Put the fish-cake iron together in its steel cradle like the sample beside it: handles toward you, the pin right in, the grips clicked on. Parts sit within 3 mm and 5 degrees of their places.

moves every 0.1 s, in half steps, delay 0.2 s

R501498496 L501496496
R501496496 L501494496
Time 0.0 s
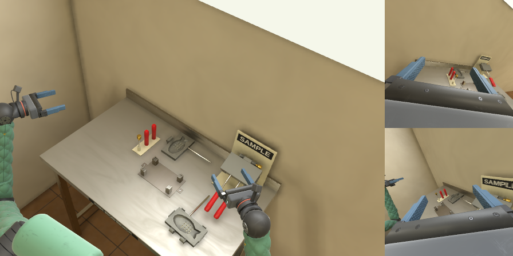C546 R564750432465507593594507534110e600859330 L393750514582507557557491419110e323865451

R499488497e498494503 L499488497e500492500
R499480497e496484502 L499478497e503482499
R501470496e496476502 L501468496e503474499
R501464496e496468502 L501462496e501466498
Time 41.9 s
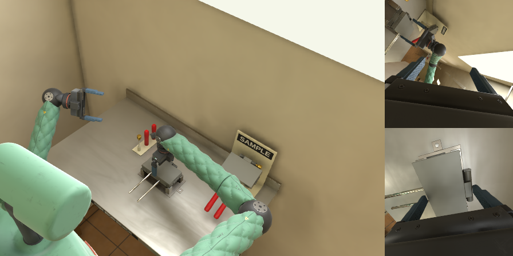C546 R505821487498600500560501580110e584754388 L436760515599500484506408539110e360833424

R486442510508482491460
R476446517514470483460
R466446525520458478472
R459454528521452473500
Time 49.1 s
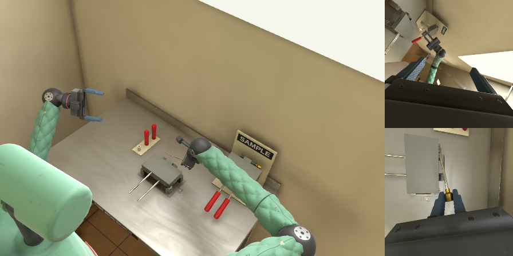C546 R531808486477590537543475587020e609741360 L436760516599500484506408539110e360834424

R542556464484518523500
R531554470490512515500
R516540480
R509526487
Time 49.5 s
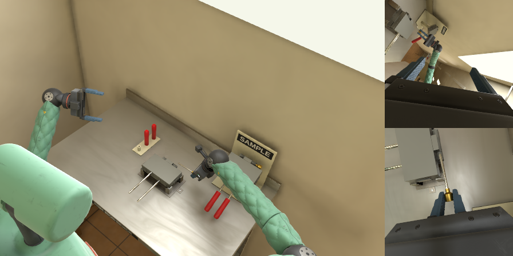C546 R541820477463589529559498581020e613750348 L436760515599500485507408539110e360833424

R503510492
hold
hold
hold
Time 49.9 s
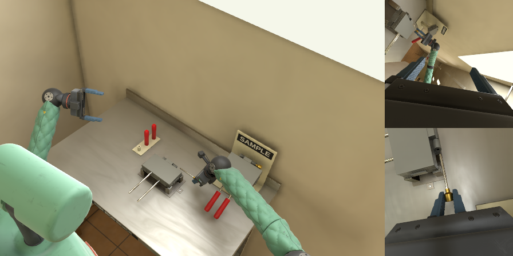C546 R543826475463588528560500580020e613753345 L436760516599500484506408539110e360833424

R498500499
R496502499
R493504500
R493502500502500501500
R494502498
R494502498
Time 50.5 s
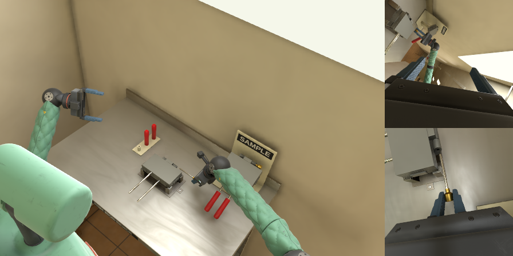C546 R542827476463588528560500580020e612754346 L436760515599500484506408539110e360833424

R493502500501498503500
R493502500
R493500500
R493498503
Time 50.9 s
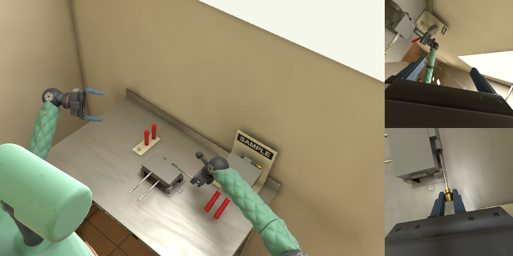C546 R540828476462588528560500580020e612755347 L436760515599500484506408539110e360833424

R492496504
R492496504
R493496503
R493496503
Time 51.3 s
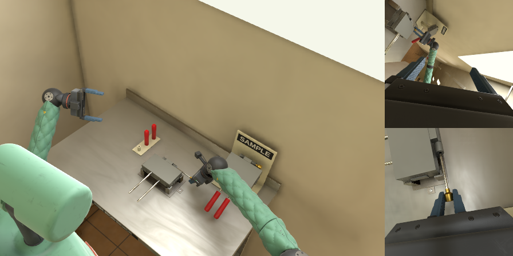C546 R539828477461588528559500581020e611756348 L436760515599500484506408539110e360833424

R493496503
R491496503
R491496503
R491498503
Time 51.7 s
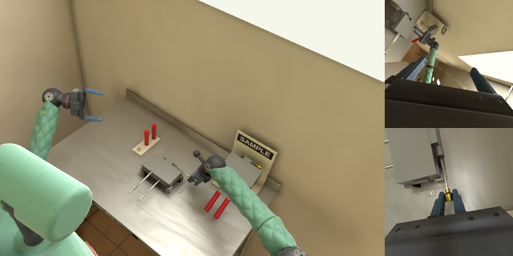C546 R537828478461588528559500580020e610756349 L436760515599500484506408539110e360833424

R492498504
R492496504
R491496503
R491496503
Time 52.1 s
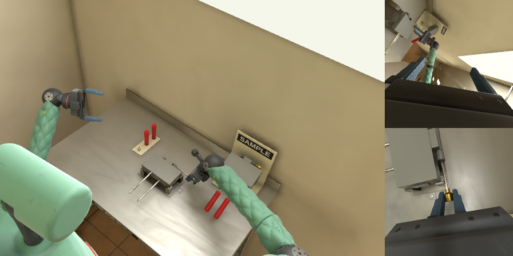C546 R535828480461588528559500580020e609756351 L436760515599500484506408539110e360833424

R493496503
R493496503
R491496503
R491498503e491498520
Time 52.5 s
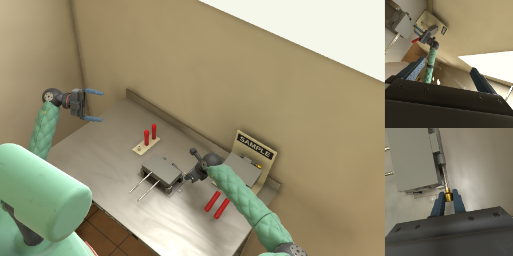C546 R534828481461588528559500581020e608757353 L436760516599500484506408539110e360834424

Re493500514
hold
hold
R499496497
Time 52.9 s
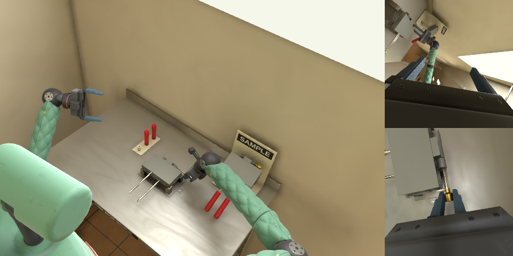C546 R532828482461588528559500581020e608756355 L436760516599500484506408539110e360833424

R499496497500500500516
hold
hold
hold
hold
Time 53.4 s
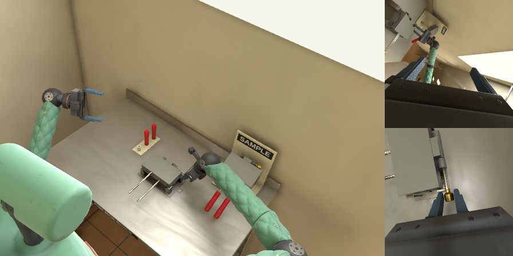C546 R532828482461588528559500580035e608756355 L436760515599500484506408539110e360833424

hold
R506498495
R512498489
R523498482
R528496478
R527492482
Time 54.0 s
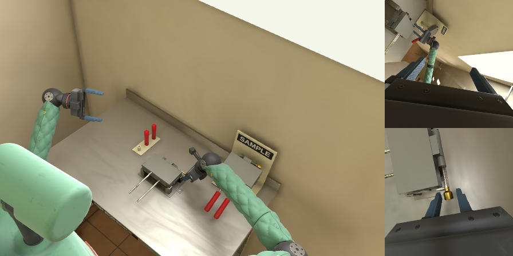C546 R533828482461588528559500580036e608756353 L436760516599500484506408539110e360833424

R517488493
R510490500
R507492500
hold
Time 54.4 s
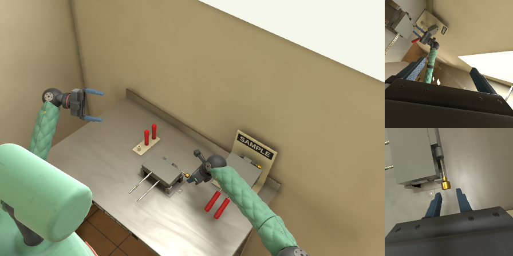C546 R538827479461588528559500581036e611755350 L436760515599500485506408539110e360833424

hold
R501498496500500500464
hold
hold
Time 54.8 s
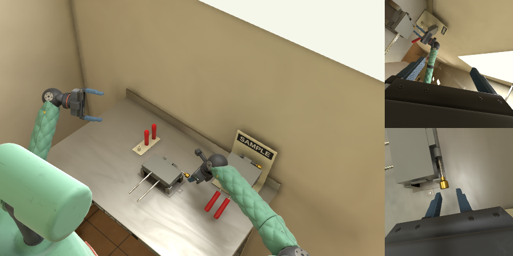C546 R539827479461588528559500581036e611755349 L436760516599500484506408539110e360833424

hold
R498496499
R493496503
R485496507
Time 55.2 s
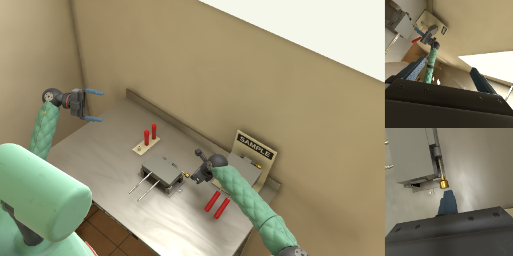C546 R539827479461588528559500580000e611755349 L436760515599500484506408539110e360833424

R479498512
R475498515
R475496515
R477496516
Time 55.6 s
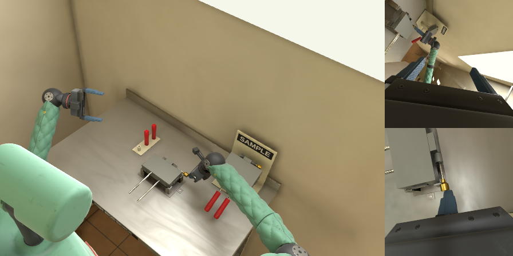C546 R536827482461588528559500581000e609755352 L436760515599500484506408539110e360833424

R478496514
R479498512
R483498510
R485496507
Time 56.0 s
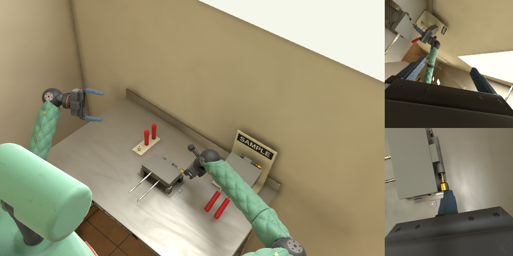C546 R531827485461588528559500581000e607756357 L436760515599500484506408539110e360833424

R488496504
R491496503
R494498501
hold
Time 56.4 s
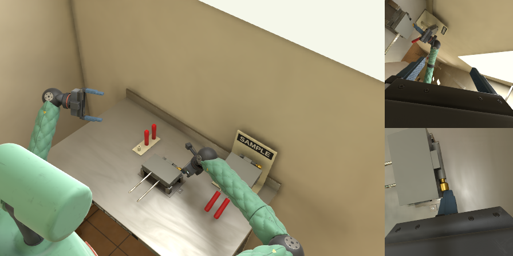C546 R529827487461588528559500580000e605756359 L436760515599500484506408539110e360833424

hold
hold
R496490499
R497480498
R499464494
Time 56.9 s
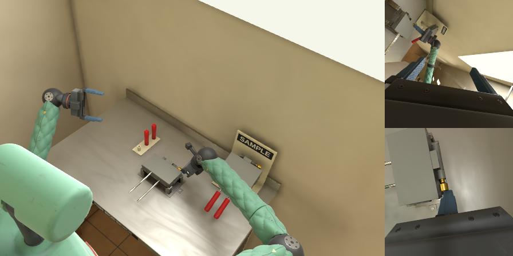C546 R529827487462588528559500580000e605756360 L436760515599500484506408539110e360833424

R503450492502500501540e507478500
R507436490502500501540
R507424493503498499540
R499430497506492495540
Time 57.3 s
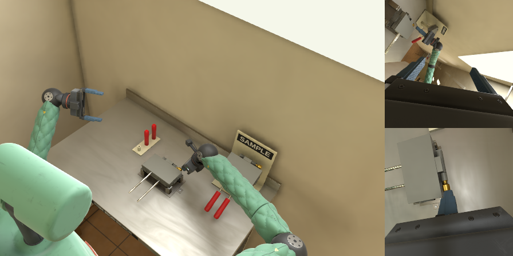C546 R529819487461588528559500580000e607753359 L436760516599500485506408539110e360833424

R488440506512486489540
R473464518520476482540
R465486527525470474536
R455498530529466469500
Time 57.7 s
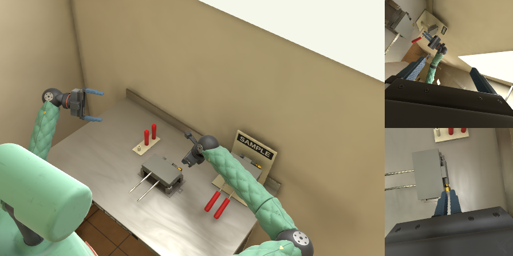C546 R527805487464588532553491585019e609746359 L436760515599500485506408539110e360833424

R454500531528464466500
R456500532527462465500
R456500532527462465500e470480554
R454502531525464464500
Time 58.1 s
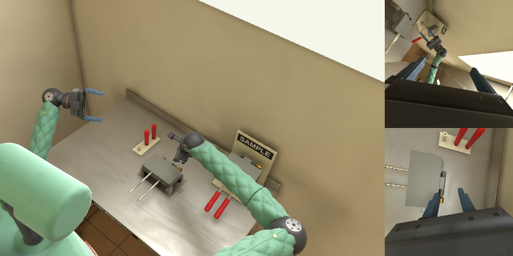C546 R518805495475588542524464590044e605742367 L436760516599500484506408539110e360833424

R454500531525464461500
R454500531523464460500
R454498531521466459500
R454500531520466458500
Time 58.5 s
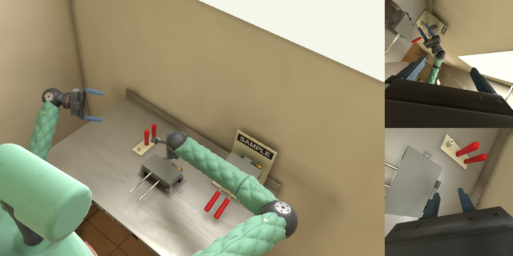C546 R508806502486584552486446583044e598738378 L436760516599500484506408539110e360834424

R454500531518466457500
R456498532516468455500
R454498531515468454500
R455498530513470453500
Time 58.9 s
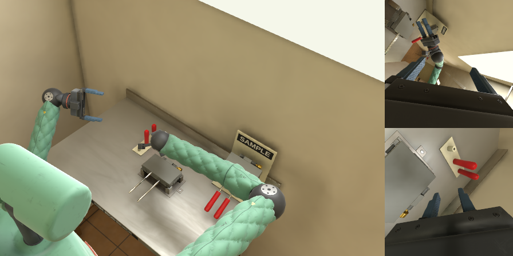C546 R498807510498579562449446567044e589732390 L436760515599500484506408539110e360834424

R455500530511472452500e424464567
R454498531510472451500
R452498530508472450500
R456500528507474451500
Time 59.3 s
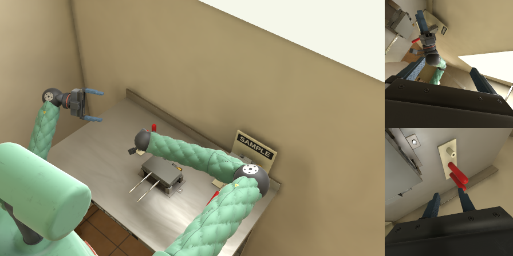C546 R488808518510571569420465548044e577724403 L436760516599500484506408539110e360833424

R460498526506476456500
R470496518504484466500
R483496510503490478500
R492496504
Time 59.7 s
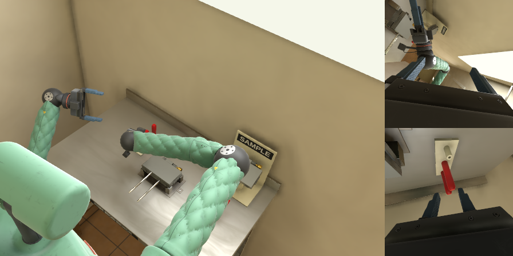C546 R479808524519563575405493530044e560716414 L436760516599500484506408539110e360833424

R497496498
R501496496500500500500
hold
hold
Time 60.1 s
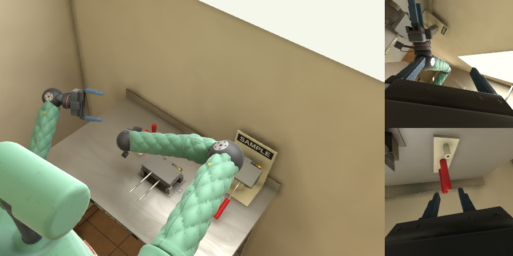C546 R477808526521561577404500527044e556714417 L436760515599500484507408539110e360833424

hold
R502504501
R504512508
R509524516
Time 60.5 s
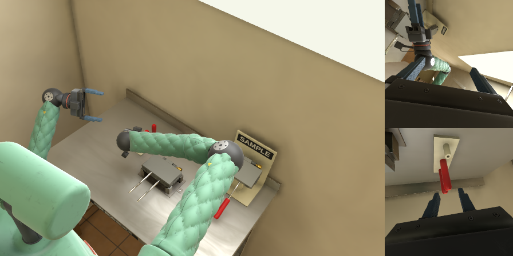C546 R477808526521561577404500527044e555714417 L436760515599500485506408539110e360833424

R512532525
R512532528
R511528527
R508522523
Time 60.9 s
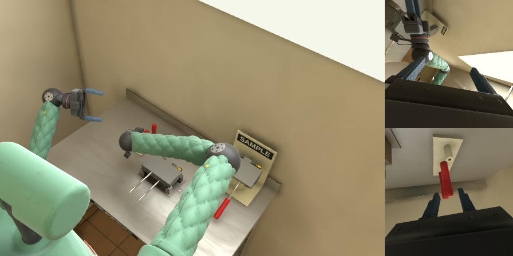C546 R479815531521561577404500527044e554718418 L436760515599500485506408539110e360833424

R508516520
R507510515
R504506508
hold
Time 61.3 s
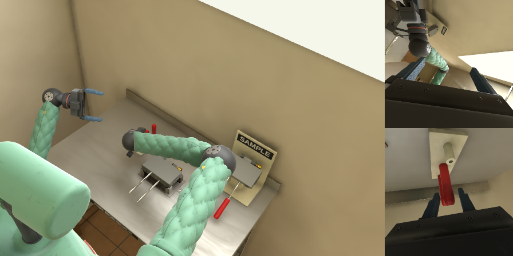C546 R481820536521561577404500527044e551723419 L436760515599500484506408539110e360833424

R500498500
R501496498502500501460
R499496497502500501460
R501496496500500500460
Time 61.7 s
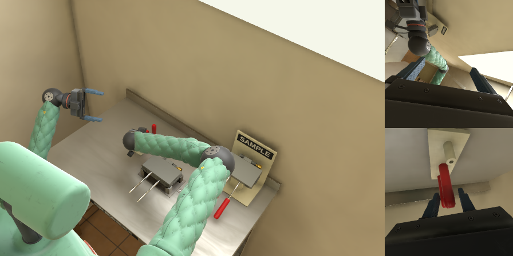C546 R481821537521561577404500527044e550724419 L436760515599500484506408539110e360833424

R499496497501500498475
hold
R499496497500500500500
hold
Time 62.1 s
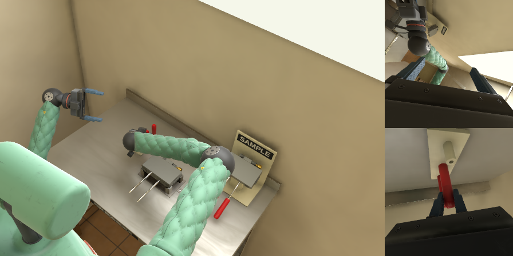C546 R481821537522560577404500527023e550724419 L436760515599500484506408539110e360833424

hold
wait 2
R501486496
R501474496
R502456497
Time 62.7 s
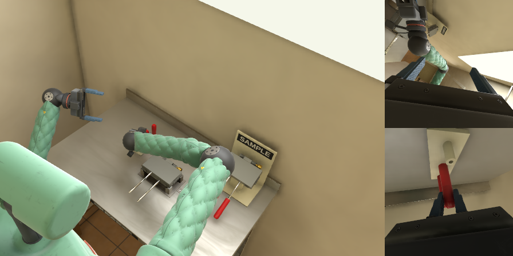C546 R481821537521560577404500527023e550724419 L436760515599500484506408539110e360833424

R502442497
R502432494501502503500
R501432488501506506500
R498446472500516517500
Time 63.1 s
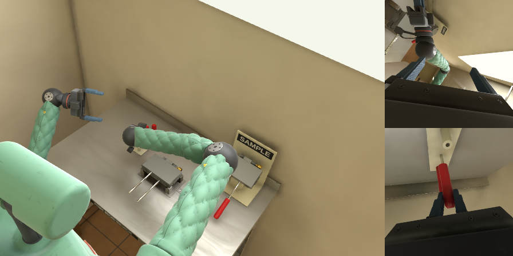C546 R482811537521560577404500527023e552718419 L436760515599500484506408539110e360833424

R494462452501528530500
R493472439503536538500
R492476434502540543500
R492478431502542543500
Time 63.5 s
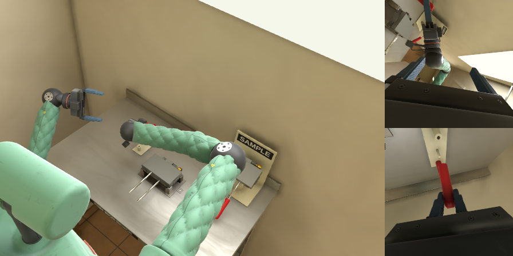C546 R481801530523563574410484541023e557714416 L436760515599500484506408539110e360833424

R492480431502542543500
R490482430502542543500
R490486430502544543500
R489492432503544541500
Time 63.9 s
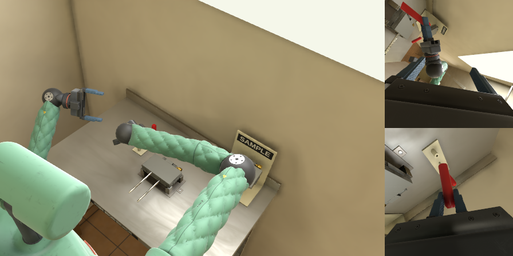C546 R479797516523570568437458565023e566722411 L436760515599500484506408539110e360833424

R491494428503546541500
R491498428503548538500
R492502431501548537500
R489504432502548536500
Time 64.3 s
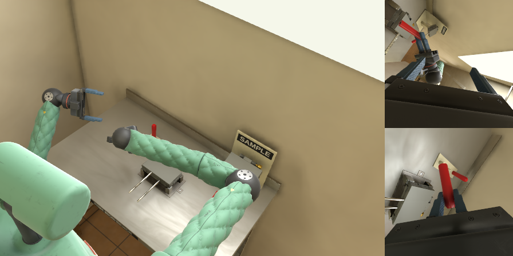C546 R477795501522576561477443579023e572734405 L436760515599500484506408539110e360833424

R490504430502548536500
R491504428502550536500
R492504431502550533500
R491506428500552532500e495562479
